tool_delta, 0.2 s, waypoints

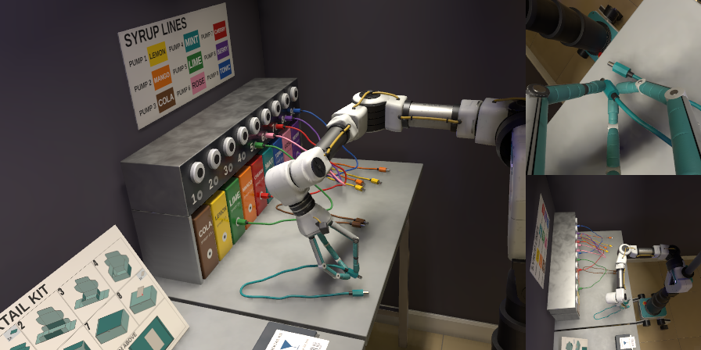R 138 749 1045, 47 88 -9, -86 48 19, 13, tips 0 -18 198, 9 5 198, -9 5 198. Base. Camera 1681, -4 41 91, 99 10 0

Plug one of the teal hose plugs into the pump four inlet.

R482508485499500476506t500522492i470483484m530483484 B500501500
